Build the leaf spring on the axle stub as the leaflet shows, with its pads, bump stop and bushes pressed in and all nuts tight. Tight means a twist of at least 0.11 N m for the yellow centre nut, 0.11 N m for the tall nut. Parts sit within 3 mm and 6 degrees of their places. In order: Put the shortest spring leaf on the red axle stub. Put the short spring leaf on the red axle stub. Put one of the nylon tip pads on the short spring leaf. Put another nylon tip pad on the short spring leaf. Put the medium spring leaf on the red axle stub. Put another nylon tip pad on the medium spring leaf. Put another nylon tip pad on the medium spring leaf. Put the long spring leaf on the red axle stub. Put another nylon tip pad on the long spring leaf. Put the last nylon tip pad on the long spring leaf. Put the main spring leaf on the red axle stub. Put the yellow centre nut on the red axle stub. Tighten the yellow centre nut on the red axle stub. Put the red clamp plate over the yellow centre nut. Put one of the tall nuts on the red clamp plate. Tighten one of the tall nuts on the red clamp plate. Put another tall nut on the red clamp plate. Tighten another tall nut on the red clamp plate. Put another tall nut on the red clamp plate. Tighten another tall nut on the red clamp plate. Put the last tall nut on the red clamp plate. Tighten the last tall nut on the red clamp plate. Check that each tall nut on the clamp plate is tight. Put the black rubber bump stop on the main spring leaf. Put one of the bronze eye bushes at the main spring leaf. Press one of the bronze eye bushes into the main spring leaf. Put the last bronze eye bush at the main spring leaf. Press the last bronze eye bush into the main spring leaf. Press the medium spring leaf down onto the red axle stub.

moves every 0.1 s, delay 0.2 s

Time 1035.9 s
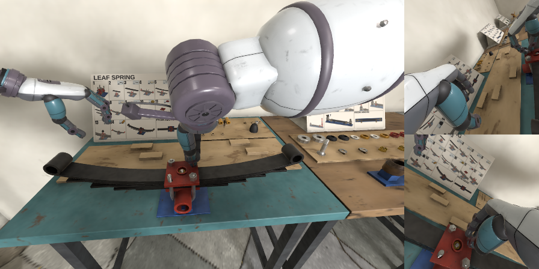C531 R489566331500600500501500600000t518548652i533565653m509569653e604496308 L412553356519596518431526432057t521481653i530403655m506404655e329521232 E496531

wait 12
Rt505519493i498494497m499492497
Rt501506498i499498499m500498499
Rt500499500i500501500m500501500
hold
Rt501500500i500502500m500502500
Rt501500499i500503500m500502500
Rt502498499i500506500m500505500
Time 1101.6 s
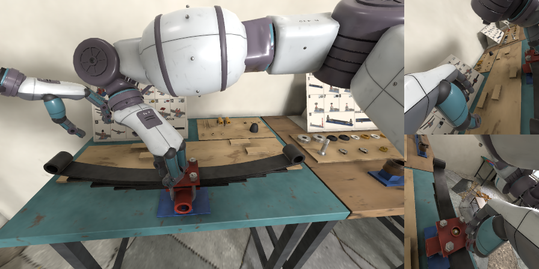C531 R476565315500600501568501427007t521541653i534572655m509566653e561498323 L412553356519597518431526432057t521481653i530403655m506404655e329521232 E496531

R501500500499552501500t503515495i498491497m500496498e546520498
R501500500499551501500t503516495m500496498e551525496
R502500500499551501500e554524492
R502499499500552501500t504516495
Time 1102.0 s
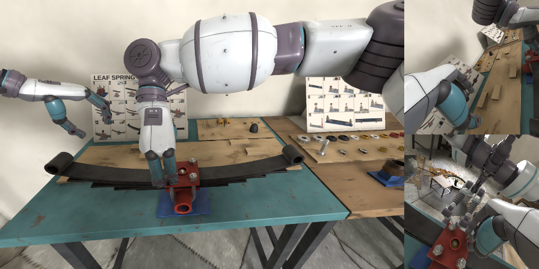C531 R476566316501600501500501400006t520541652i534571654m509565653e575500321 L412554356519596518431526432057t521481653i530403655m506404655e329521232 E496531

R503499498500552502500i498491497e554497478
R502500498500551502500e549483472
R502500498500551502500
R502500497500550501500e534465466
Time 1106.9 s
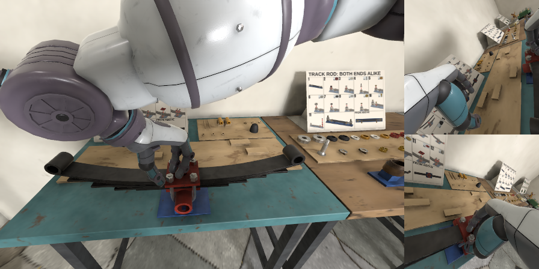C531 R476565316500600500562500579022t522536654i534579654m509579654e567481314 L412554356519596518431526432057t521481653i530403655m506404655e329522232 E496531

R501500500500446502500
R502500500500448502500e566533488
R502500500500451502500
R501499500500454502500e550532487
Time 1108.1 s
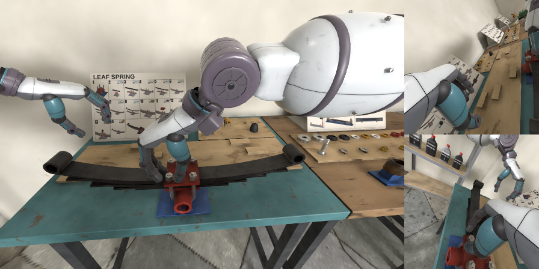C531 R476564315501600501402501521022t522536654i534579654m509579654e615511306 L412553356519596518431526432057t521481653i530403655m506404655e329521232 E496531

R498499500499457500500
R499503500499454499500
R499501501499449499500e455523526
R498501500499446499500
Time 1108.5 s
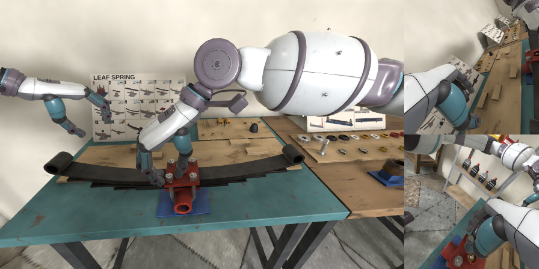C531 R476565316500600501407500464022t522536654i534579654m509579654e609523313 L412553356519597518431526432057t521481653i530403655m506404655e329522232 E496531

R498500499499444499500e443511524
R499500500500444498500
R499500500500444498500e442502517
R499501499500444498500e447487512
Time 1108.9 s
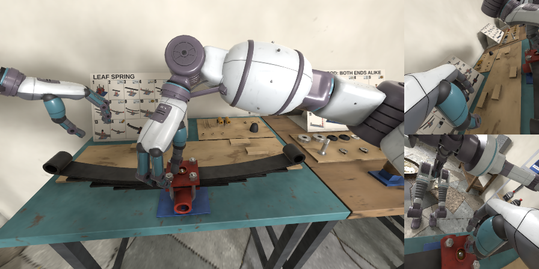C531 R476564315499600501457500410021t522537653i534579654m509579654e591531323 L412553356519597518431526432057t521481653i530403655m506404655e329521232 E496531

R499501499500444498500e454457505
R499500499501444498500e460434498
R499499499501445498500e463422489
R500500499501455498500e471435487
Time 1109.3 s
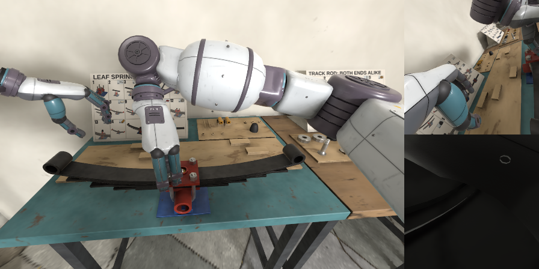C531 R476565316498600499545500411022t522537653i534579654m509579654e566518327 L412553356519597518431526432057t521481653i530403655m506404655e329521232 E496531

R501500500501475498500
R501500501
hold
hold
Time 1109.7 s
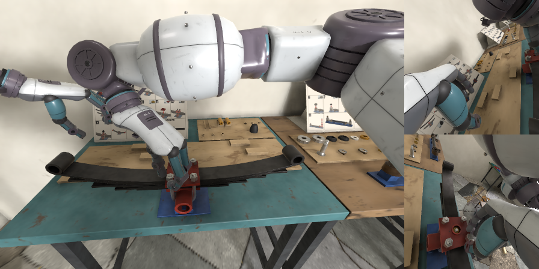C531 R476566316500600500583500444022t522537653i534579654m509579654e560503325 L412554356519596519431526432057t521481653i530403655m506404655e329522232 E496531

hold
Rt499502500m500499500
Rt499505500i500496501m500495500
Rt500506500
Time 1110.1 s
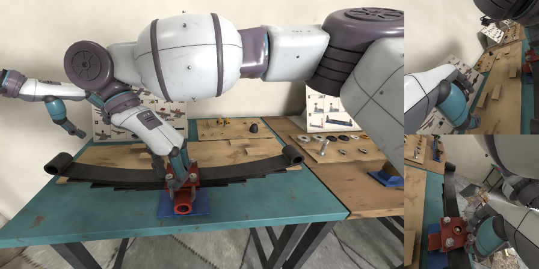C531 R476566316500600500583500445022t522537653i534579654m509579654e559503324 L412554356519597518431526432057t521481653i530403655m506404655e329522232 E496531

Rt500506500i500495500m500495500
Rt500501500i500494500m500495500
Ri500493500m500495500
Ri499499500m500495500
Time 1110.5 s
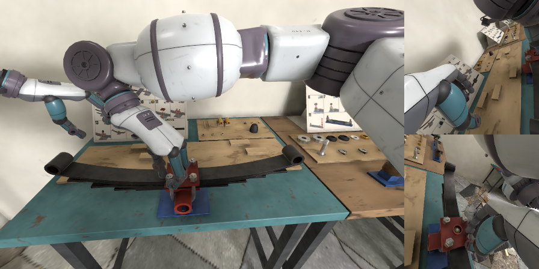C531 R476566316500600500583500445013t521541654i534575655m509574655e559503324 L412554356519597518431526432057t521481653i530403655m506404655e329522232 E496531

Ri499500499m500495500
Rm500495500
Rt501508498i499493499m500499499
R500500500500502500500t501513497i499490498m500498498e501493497
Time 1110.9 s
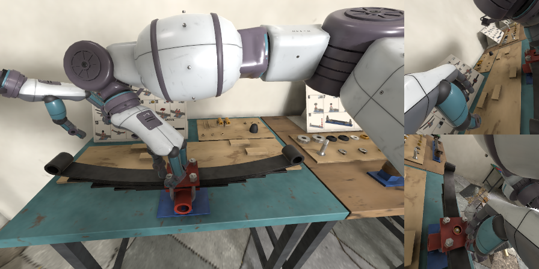C531 R476566316500600500583500445010t521540654i534573655m509569655e559503324 L412554356519597518431526432057t521481653i530403655m506404655e329522232 E496531

R500500500500519500500t501515496i499489497m500496497e507486494
R500500499500538500500e518488494
R501500499500549501500t502515495m500495497e529493494
R501500499499551501500t503517494i497490496e536497494
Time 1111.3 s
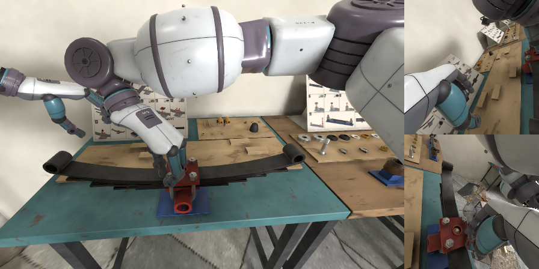C531 R476565316501600501572500430006t520543653i535571655m509567654e562497322 L412553356519597518431526432057t521481653i530403655m506404655e329521232 E496531

R501500499499551501500t504519493m499495497e544515497
R501499500500551501500e550524497
R501499500499551501500t504519494e554529495
R500499499499552502500m500496498
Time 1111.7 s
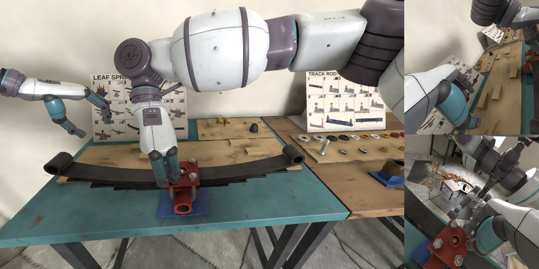C531 R476566316501600501515501401005t520542653i534570655m509566653e573499321 L412553356519596519431526433057t521481653i530403655m506404655e329522232 E496531

R501499499500552502500
R501499498500551502500e549485474
R501499498500551501500
R500499497500550501500e535464466
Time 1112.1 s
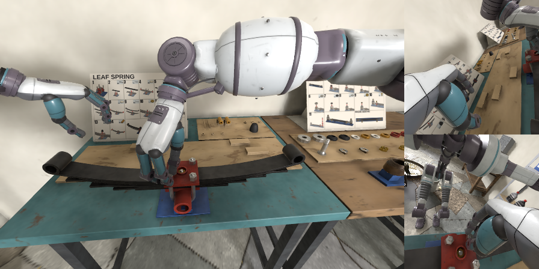C531 R476565316502600500443501418005t520543653i534570655m508566653e594504316 L412553356519596518431526432057t521481653i530403655m506404655e328521232 E496531

R500499497501545502500
R500499497501539502500e513453466
R500499497501535501500
R500499497501531501500e495454471
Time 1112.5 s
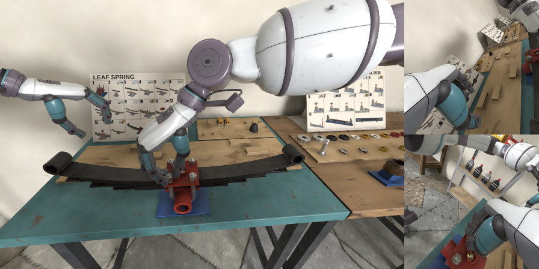C531 R476565316501600499403501475005t520542653i534570655m508566653e607490303 L412554356519597518431526432057t521481653i530403655m506404655e328522232 E496531

R499499497501527500500e498475483
R499500497500524500500e501492493
R499500498500524500500e500497498
R499500497501525500500e497497500
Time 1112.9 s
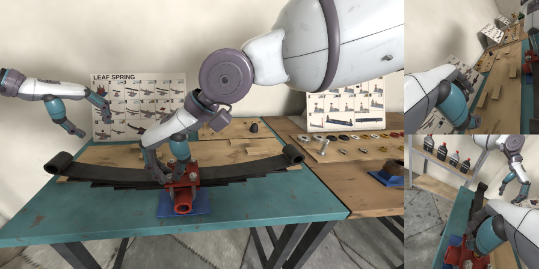C531 R476566316500600500402501521005t520543653i534570655m508567653e608474293 L412554356519596518431526432057t521481653i530403655m506404655e329522232 E496531

R498500497501527500500e496501504
R498500498501529500500e495510511
R498500498500532500500e491518519
R498500498500538499500e481524529
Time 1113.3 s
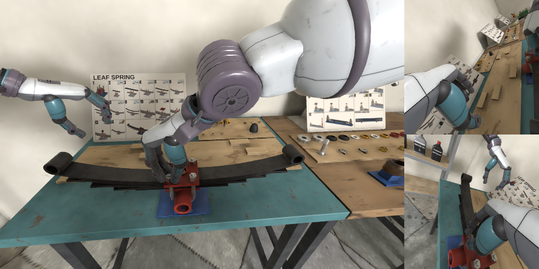C531 R476566316500600499416500555005t520543653i534570655m508567653e607474292 L412554356519597518431526432057t521481653i530403655m506404655e329522232 E496531

R498500498501544499500e470530537
R498500498501547499500e458528539
R498500498500548499500e448519535
R498500499500550499500
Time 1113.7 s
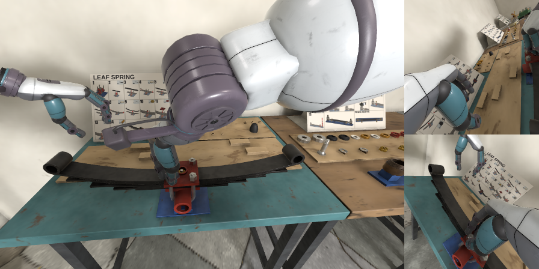C531 R476565316500600499457501590005t520543653i534570655m508567653e600483303 L412553356518597518431526432057t521481653i530403655m506404655e328521232 E496531

R498500499501551499500
R498500499501550498500e441484507
R498500500500549498500i497489496e445478500
R498500500500550498500e451481498
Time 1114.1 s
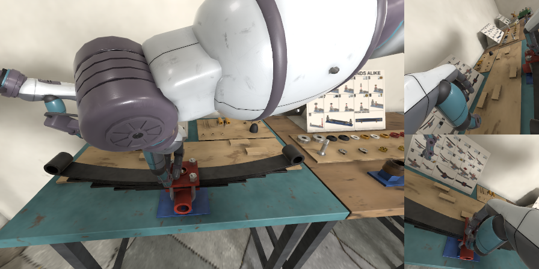C531 R476566316498600499528501596005t521544653i534571655m508567653e579486314 L412554356518597518431526432057t521481653i530403655m506404655e329522232 E496531

R498500500500548498500
R499500500500532498500
R500500501500513499500
hold
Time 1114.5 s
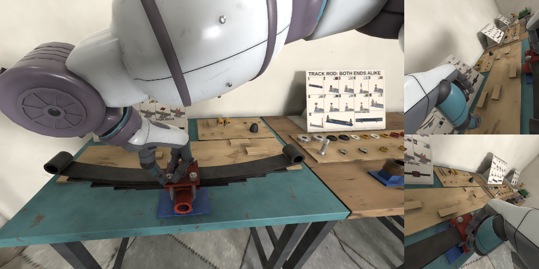C531 R476565316499600500584501554004t521544653i534571655m508567653e560480314 L412553356519597518431526432057t521481653i530403655m506404655e329522232 E496531

hold
Rt502514496i498490497m500496499
Rt501505499i499496499m500499500
Rt500499500i500501500m500501500
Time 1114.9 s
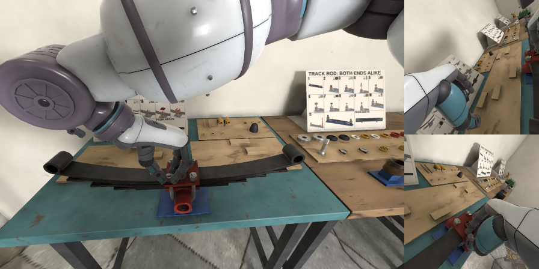C531 R476565316500600500590500544004t521544653i534571655m508567653e558480314 L412553356519597518431526432057t521481653i530403655m506404655e329522232 E496531

R500500500
Ri500501500m500501500
Rt500500499i500501500m500502500
Rt500498500i500503500m500504500
Rt500494500i500507499m500510500
Rt500493500i499508499m500512501
Rt500496500i499505500m501508501
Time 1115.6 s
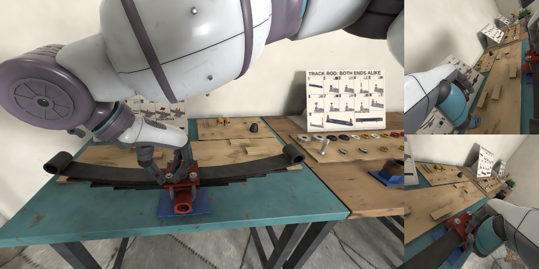C531 R476565316500600500590500544011t521541653i535575655m508571653e558480314 L412553356519597518431526432057t521481653i530403655m506404655e329522232 E496531

Rt500499500i499502500m501502501
Rt500501500
R500500501499498500500m500499500
R500499501499480500500i500500501e512499498
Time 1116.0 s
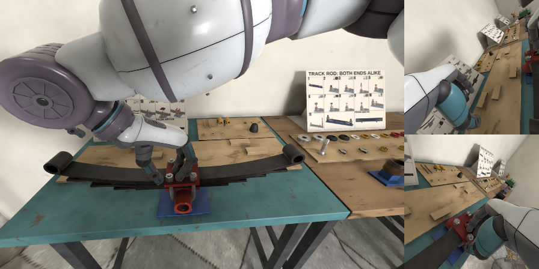C531 R476565316500600501590500544023t521536653i533580654m509580654e558480314 L412553356519596518431526432057t521481653i530403655m506404655e329522232 E496531

R500499500500459500500
R501499499500447500500e541505497
R501499499500445501500
R501499499500444501500e561516495
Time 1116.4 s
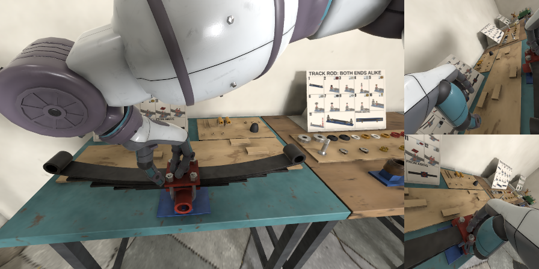C531 R476565316501600500566500575022t521536653i533580655m509579654e563480313 L412553356519596518431526432057t521481653i530403655m506404655e329521232 E496531

R501500500500444501500
R501500500500446502500e568529490
R502501500500449502500
R501500500500452502500e557534488
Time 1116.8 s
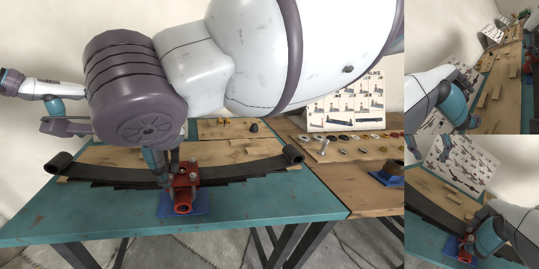C531 R476565316502600499492501600022t521536653i533580655m509579654e585486312 L412553356519596519431526432057t521481653i530403655m506404655e329522232 E496531

R501500500500454502500
R500500500499457502500e538530489
R500501500499460502500
R500500501499462502500
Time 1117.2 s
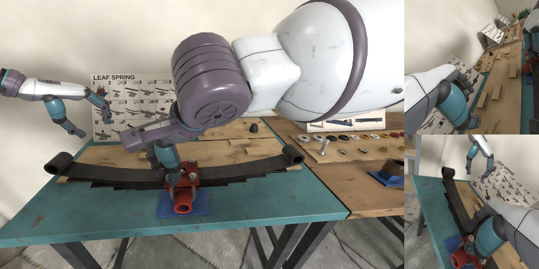C531 R476565316502600500431501572022t521536653i533580655m509579654e607499308 L412554356519596519431526432057t521481653i530403655m506404655e329522232 E496531

R500499501499463501500e512524501
R501500501499463501500
R499500500499463501500
R499501500499462500500e489528515
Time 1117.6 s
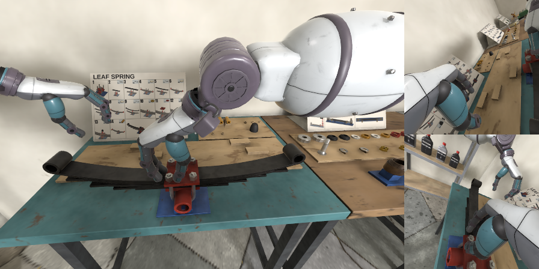C531 R476564316501600501403501525022t521536653i533580655m509579654e615509306 L412553356519596519431526432057t521481653i530403655m506404655e329522232 E496531

R499501501499459500500
R500501501499457500500e474527520
R500501500499453499500
R499500499499448499500e455520525
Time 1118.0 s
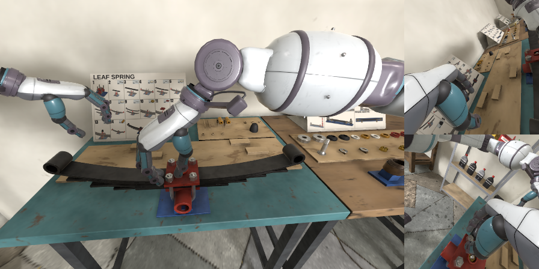C531 R476565316500600501405500469022t521536653i533580655m509579654e612521311 L412553356519597518431526432057t521481653i530403655m506404655e329521232 E496531

R499500499499445499500
R499500500499445498500e443510523
R499501500500444498500
R499500500500444498500e441501517
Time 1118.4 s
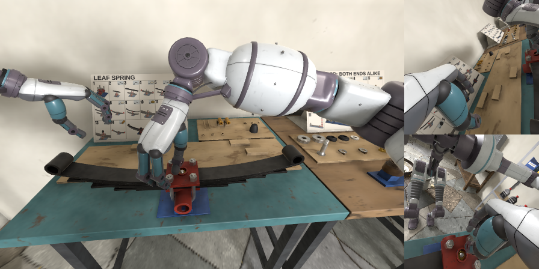C531 R476565316498600501452500412022t521537653i533580655m509579654e595531321 L412554356518597518431526432057t521481653i530403655m506404655e329522232 E496531

R498500500500444498500e448480511
R498500499501444498500e455451504
R499500498501444498500e460430496 Le500503501
R500501498501445498500e464423488
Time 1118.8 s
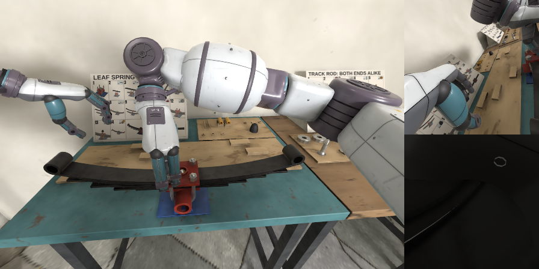C531 R476565316498600500530500405022t521537653i533580655m509579654e574530327 L412554356519597518431526432057t521481653i530403655m506404655e329522232 E496531

R500499500501459498500e474440487
R501500500501480498500 Le500498499
hold
hold
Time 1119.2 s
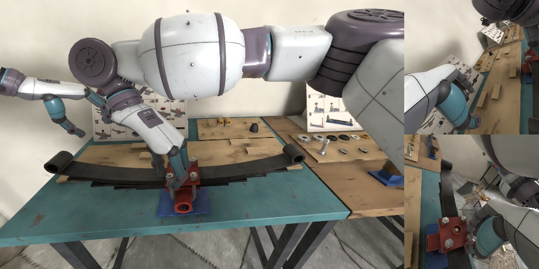C531 R476565316500600500582500443022t521537653i533580655m509579654e561503325 L412553356519597518431526432057t521481653i530403655m506404655e329522233 E496531

hold
hold
R500500499t500501500i500496499m500498500
Rt500504500i500493499m500495500
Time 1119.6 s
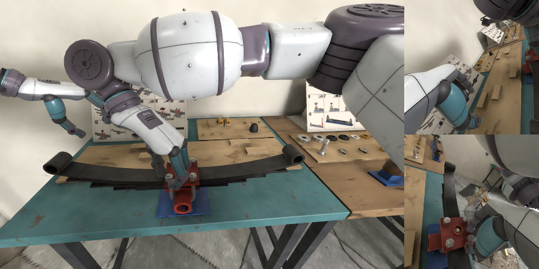C531 R476566316500600500583500444022t521537653i533580655m509579654e559502324 L412553356519597518431526432057t521481653i530403655m506404655e329522232 E496531

hold
Rt500504500i500496500m500495500
Rt500499500i500496500m500495500
Rm500495500
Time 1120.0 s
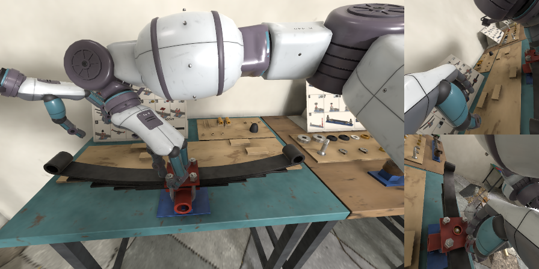C531 R476566316500600500583500444014t521539653i533573654m509575654e559502324 L412553356519597518431526432057t521481653i530403655m506404655e329522232 E496531

Ri500501500m500495500
Rm500495500
Ri500499500m500498500
Rt501507499i500495499m500498498
R499500500500504500500t501511497i499493498m499496497e501492497
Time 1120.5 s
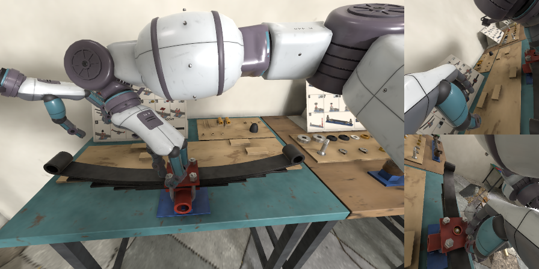C531 R476566316500600500583500444012t521538653i533573655m509568655e559502324 L412553356519597518431526432057t521481653i530403655m506404655e329522232 E496531

R500500501500523500500t501508498i499495498m499497498e509487495
R500500501500542500500t501508498i499495498m500497499e520490494
R501500501500551501500t501509498i499494498m500497499e530495494
R501500500499552501500t502511497i499492498m500496498
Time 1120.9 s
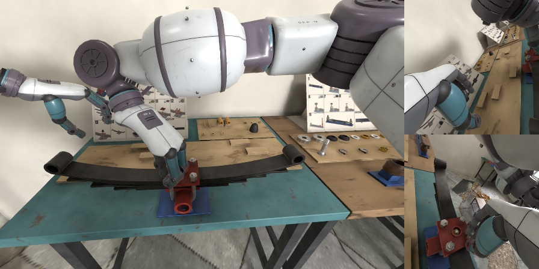C531 R476566316501600501569500428007t521541652i534572654m508567653e561499323 L412554356519596519431526432057t521481653i530403655m506404655e329522232 E496531

R501500500499552501500t502513496e547517497
R501500500499552501500t502514495i498492497m500495497e552523496
R501500500500553501500t503515495i498492497e555526493
R501500499500553501500
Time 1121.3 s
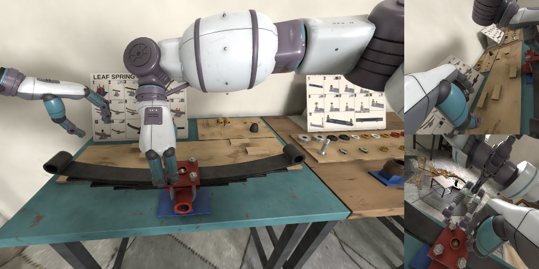C531 R476566316501600501501501400006t521541652i534570654m509566653e575500321 L412553356519596518431526432057t521481653i530403655m506404655e329522232 E496531

R501500499500552502500m499495498e553496478
R501500499500552502500e548480471
R501500498500551502500e542472468
R501499498500549502500t502514496m500495498e533463465
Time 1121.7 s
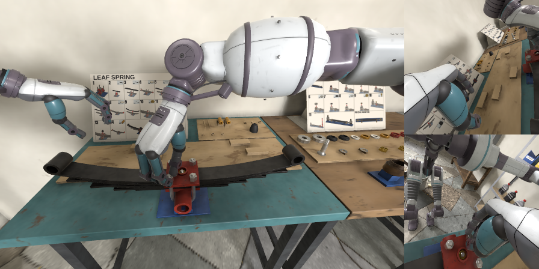C531 R475566316502600501431502427002t521543652i534568654m509565653e595504315 L412554356519596518431526432057t521481653i530403655m506404655e329522232 E496531

R501499498500543502500
R501499498500538501500i499495499m500495498e509452467
R500499497500534501500
R500499497500531500500e495459475
